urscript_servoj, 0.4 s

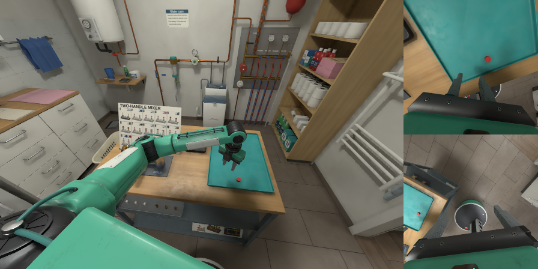R joints 100 83 -83 124 -80 103 -104, 420 -422 1141, 0 0 -100, -57 -82 0, 110. L joints 63 21 -69 97 66 -103 48, 562 44 943, 0 0 -100, -36 -93 0, 40. Torso joints 689. Base. Camera 135 27 1489, 71 26 -65, 35 -94 0
servoj([1.7435, 1.4566, -1.4463, 2.1604, -1.3888, 1.7998, -1.8089]) # right
rq_move(0) # right
servoj([1.0937, 0.3680, -1.2045, 1.6995, 1.1444, -1.7930, 0.8298]) # left
rq_move(163) # left
set_torso([0.689])
set_base([0.000, 0.000, 0.0000])

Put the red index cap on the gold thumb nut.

servoj([1.7453, 1.4548, -1.4448, 2.1608, -1.3865, 1.8019, -1.8061]) # right
servoj([1.0548, 0.2171, -1.2199, 1.5498, 1.0481, -1.7615, 1.1128]) # left
